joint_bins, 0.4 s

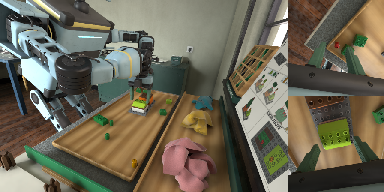R joints 99 17 -78 98 72 -97 -15, 475 -30 76, 1 1 -100, 100 4 1, 75. L joints 122 68 -105 133 83 -81 92, 373 286 94, 0 0 -100, 44 -90 0, 44. Torso joints 386. Base. Camera 721 -639 373, -32 86 -39, 93 37 7

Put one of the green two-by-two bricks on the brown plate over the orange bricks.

131 148 131 151 137 124 97 108 128 128 128 128 128 128 128 101 128 128 128 128
